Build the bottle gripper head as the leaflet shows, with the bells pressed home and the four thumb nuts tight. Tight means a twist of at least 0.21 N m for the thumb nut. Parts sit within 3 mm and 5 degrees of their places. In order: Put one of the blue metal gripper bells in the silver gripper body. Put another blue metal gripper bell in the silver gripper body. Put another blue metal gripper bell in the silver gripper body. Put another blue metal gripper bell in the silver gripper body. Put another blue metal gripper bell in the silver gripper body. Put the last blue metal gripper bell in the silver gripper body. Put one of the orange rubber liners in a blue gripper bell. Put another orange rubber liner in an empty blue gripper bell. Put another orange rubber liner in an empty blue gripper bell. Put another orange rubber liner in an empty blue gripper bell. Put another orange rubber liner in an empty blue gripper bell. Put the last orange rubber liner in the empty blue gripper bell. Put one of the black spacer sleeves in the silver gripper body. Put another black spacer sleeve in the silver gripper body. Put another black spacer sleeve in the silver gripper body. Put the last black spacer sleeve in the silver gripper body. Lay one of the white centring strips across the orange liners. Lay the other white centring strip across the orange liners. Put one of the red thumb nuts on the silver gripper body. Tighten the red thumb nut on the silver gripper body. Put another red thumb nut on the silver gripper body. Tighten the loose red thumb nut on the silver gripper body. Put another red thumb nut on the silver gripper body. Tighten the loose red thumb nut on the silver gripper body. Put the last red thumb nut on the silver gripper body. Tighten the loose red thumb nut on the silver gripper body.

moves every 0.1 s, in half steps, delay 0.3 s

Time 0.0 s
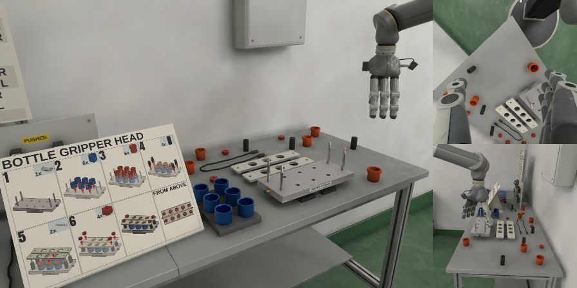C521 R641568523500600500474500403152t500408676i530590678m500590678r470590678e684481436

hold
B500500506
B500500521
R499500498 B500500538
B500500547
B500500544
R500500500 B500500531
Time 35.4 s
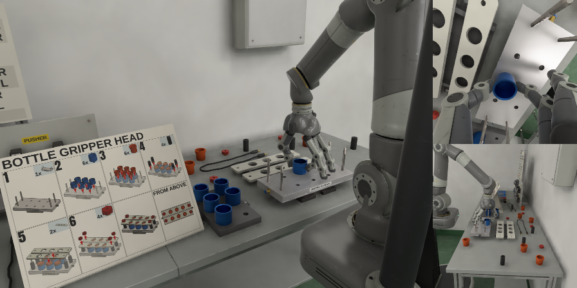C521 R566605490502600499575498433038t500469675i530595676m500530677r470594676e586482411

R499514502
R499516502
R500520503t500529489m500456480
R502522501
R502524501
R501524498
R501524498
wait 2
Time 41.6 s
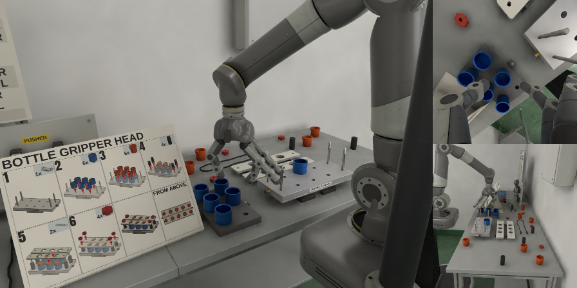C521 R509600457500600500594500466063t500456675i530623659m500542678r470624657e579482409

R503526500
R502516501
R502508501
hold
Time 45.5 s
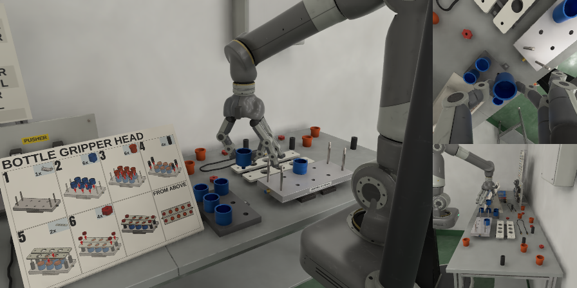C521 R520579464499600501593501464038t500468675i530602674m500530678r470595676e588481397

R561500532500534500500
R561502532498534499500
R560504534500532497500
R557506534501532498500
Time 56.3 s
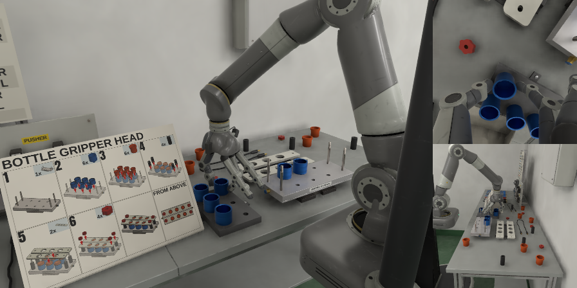C521 R501611473500600500580500440044t500465676i530625657m500532678r470621661e568487426

Rt500529489i500493506m500456479r500495504
Ri500492506m500458480r500493505
Rt500529489i500492506m500457480r500492506
Ri500492506r500492505
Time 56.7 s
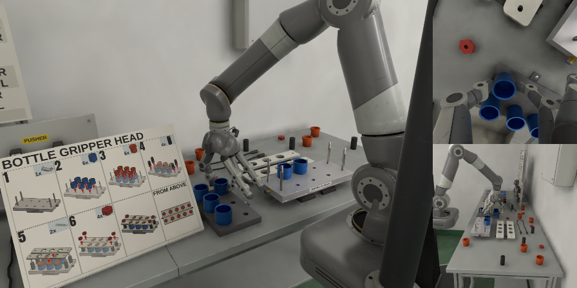C521 R501611473500600500580500440039t500467675i530619662m500529677r470618663e568487426

Rt500528490i500492505r500492505
Ri500492505r500493504
R500498500i500492505r500493504
R500496500i500492505r500493504
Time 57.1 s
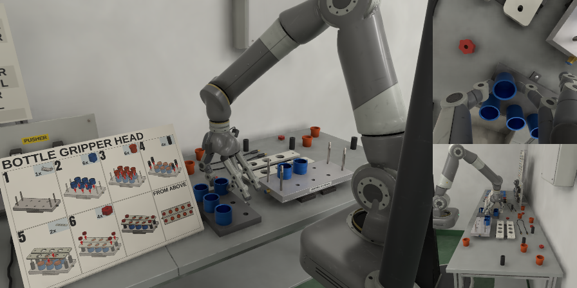C521 R501611473500600500580500440039t500467675i530608669m500530677r470607670e568487426

R500490500
R500482500
R501470498
R502456497
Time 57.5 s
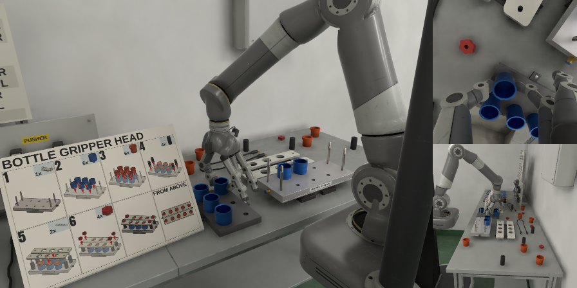C521 R501610473500600500580500440039t500467675i530600674m500530677r470600674e569487425

R504442498
R506432499
R513426503
R525426507
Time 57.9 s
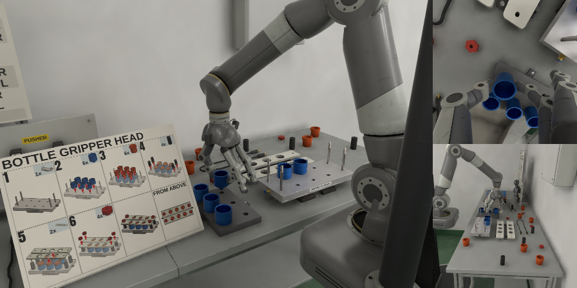C521 R501601472500600501580501440039t500467675i530599675m500530677r470599675e572485421

R540430511
R553438513498502499500
R566448513498508499500
R578458510498514499500
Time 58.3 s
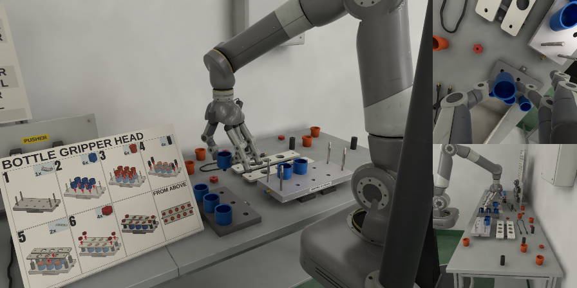C521 R506585473499600501580501440039t500467675i530599675m500530677r470599675e578483413

R588472510500520500500
R593488514501526498500
R596496516500532497500
R597498515498534499500
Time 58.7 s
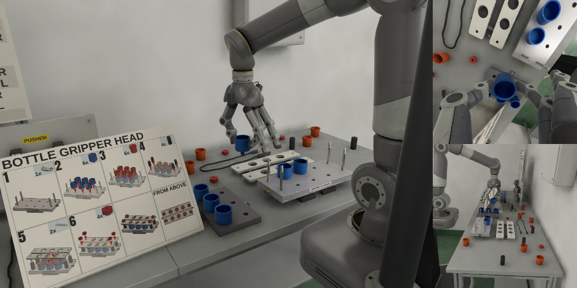C521 R523576476499600500574501433039t500467675i530599675m500530677r470599675e585481403

R595500515498530499500
R588506520500526497500
R582514528500518497500
R577516534500510497500
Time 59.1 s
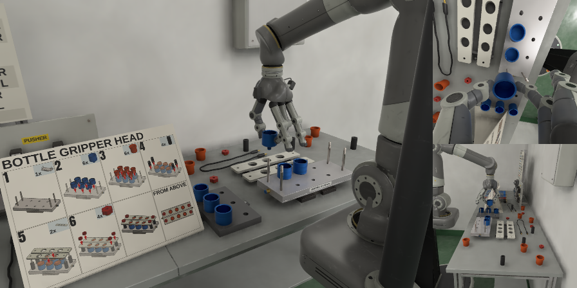C521 R544575479499600500556501417039t500467675i530599675m500530677r470599675e590481395

R573516536501506498500
R571518535
R570520534
R566524536
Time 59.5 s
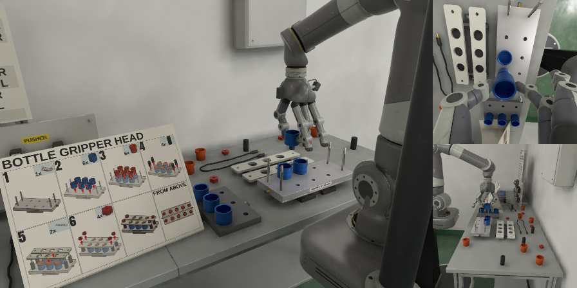C521 R561578486500600500547501412039t500467675i530599675m500530677r470599675e590481396

R558530533
R546536526
R532542517
R517546508
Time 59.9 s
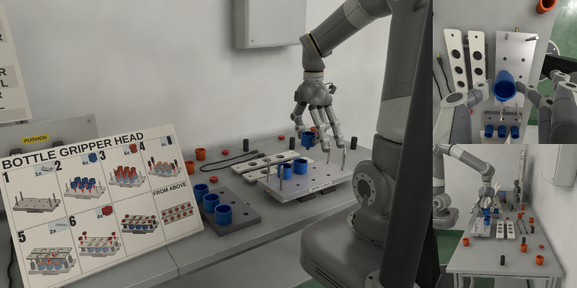C521 R576584494500600500547500412039t500467675i530599675m500529677r470599675e590481402

R509546502500500500500
R502542501
R502534501
R500522500
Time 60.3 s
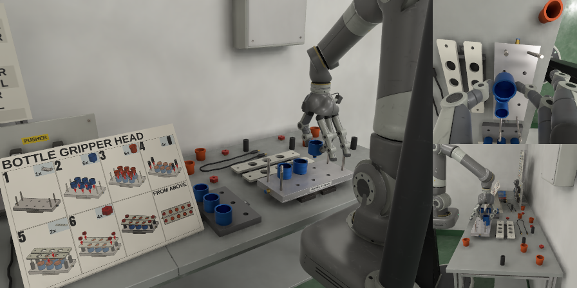C521 R580594496500600500547500412039t500467675i530599675m500529677r470599675e589482408

R500510497
R498504499
R500500500
hold
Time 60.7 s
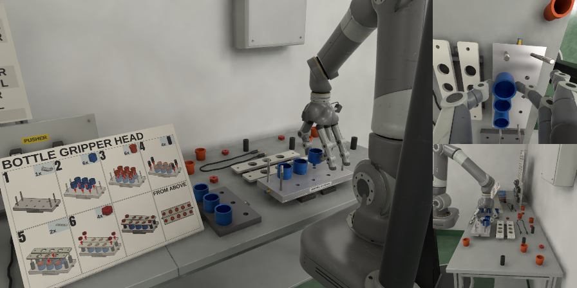C521 R581600496500600500547500412039t500467675i530599675m500529677r470599675e588482411

hold
R500502500
R500506503498500499500
R500508503
R500510503
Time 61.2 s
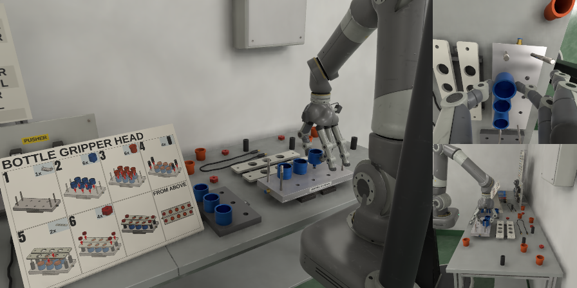C521 R581600496500600500547500412039t500467675i530599675m500529677r470599675e588482411

R502512501
R502512501
R502510501
R502508501
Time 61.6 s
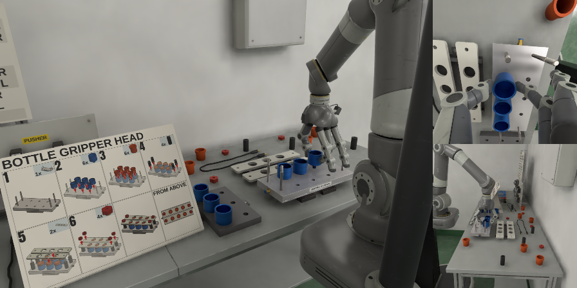C521 R581602497500600499547499412039t500467675i530599675m500529677r470599675e588482413

hold
hold
hold
R500504500
